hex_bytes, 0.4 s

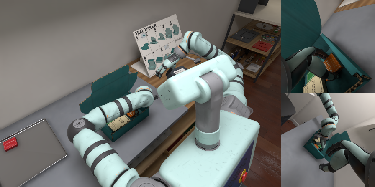R 110 532 698, -26 96 14, -81 -14 -56, 36, tips 12 15 104, 17 64 105, 4 64 105. L -49 706 619, -3 100 -3, 69 0 -72, 54, tips 13 -7 105, 18 -73 105, 4 -73 105. Base. Camera 1575, 0 68 73, 100 0 0

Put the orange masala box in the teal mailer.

8008008008008008008CE8008008008008008008008008008008008158008008008448117FD7F6800800800800800800800800800
